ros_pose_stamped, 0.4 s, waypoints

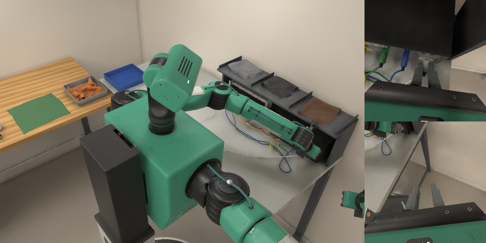R 495 -441 1010, 48 33 -81, 55 -83 -1, 26. L 709 -170 891, 60 0 -80, 0 -100 0, 13. Base. Camera -343 -571 1891, 49 59 -64, 77 -64 0
right_pose: {position: {x: 0.4948, y: -0.4407, z: 1.0098}, orientation: {x: -0.911, y: -0.273, z: -0.294, w: 0.095}}
right_gripper: {position: 0.0263}
left_pose: {position: {x: 0.7095, y: -0.1701, z: 0.8914}, orientation: {x: 0.949, y: 0.002, z: 0.314, w: 0.002}}
left_gripper: {position: 0.0126}
base: {forward: 0.0000, left: 0.0000, turn_left: 0.000}

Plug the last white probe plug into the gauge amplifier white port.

right_pose: {position: {x: 0.4960, y: -0.4409, z: 1.0089}, orientation: {x: -0.912, y: -0.271, z: -0.293, w: 0.093}}
left_pose: {position: {x: 0.7189, y: -0.1706, z: 0.8889}, orientation: {x: 0.949, y: 0.007, z: 0.315, w: 0.003}}
left_gripper: {position: 0.0001}
base: {forward: 0.0002, left: 0.0002, turn_left: 0.000}
